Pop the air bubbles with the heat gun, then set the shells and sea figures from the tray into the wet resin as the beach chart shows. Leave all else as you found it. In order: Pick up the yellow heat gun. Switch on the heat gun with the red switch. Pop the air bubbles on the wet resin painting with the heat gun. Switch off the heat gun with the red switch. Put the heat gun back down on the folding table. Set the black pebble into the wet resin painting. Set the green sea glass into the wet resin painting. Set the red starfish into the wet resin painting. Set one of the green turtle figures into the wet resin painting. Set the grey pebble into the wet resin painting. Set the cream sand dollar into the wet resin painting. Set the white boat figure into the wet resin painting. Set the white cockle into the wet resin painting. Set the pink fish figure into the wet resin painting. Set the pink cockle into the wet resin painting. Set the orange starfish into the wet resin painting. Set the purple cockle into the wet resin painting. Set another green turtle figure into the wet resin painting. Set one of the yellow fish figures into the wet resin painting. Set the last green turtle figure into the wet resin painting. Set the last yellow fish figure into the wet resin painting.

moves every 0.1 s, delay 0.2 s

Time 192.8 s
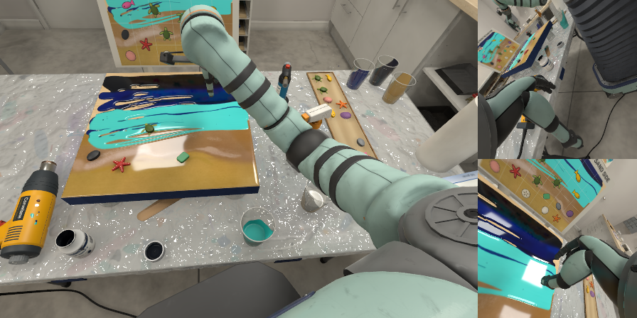C556 R492596372500600500517500599027t513512605i513567606m506536562e541593317 L359628227506600495434500425081t513516600i518405601m503405602e388574161 E475550

R548488515500498500500
R549490513
R550493511500499499500
R550495510500498499500
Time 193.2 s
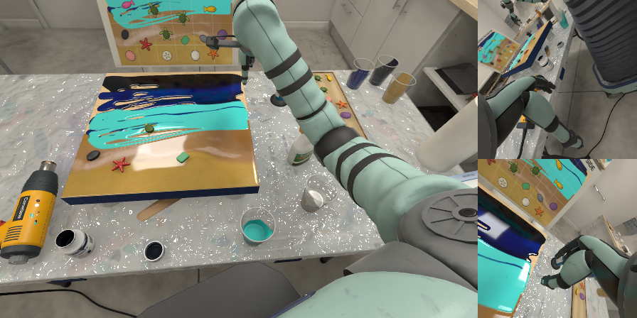C556 R513591379500600500514500599027t513512605i513567606m506536562e556592319 L359628227506600495434500425081t513516600i518405601m503405602e388574161 E475550

R551496508500498500500
R551496507
R551496507500499500500
R551496506500498500500
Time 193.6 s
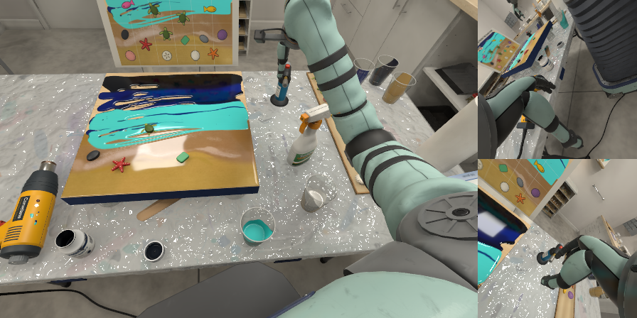C556 R538590383500600500511500599027t513512605i513567606m506537562e575590316 L359628227506600495434500425081t513516600i518405601m503405602e388574161 E475550

R550498505
R550499503500499500500
R550500502
R551503500500499499500
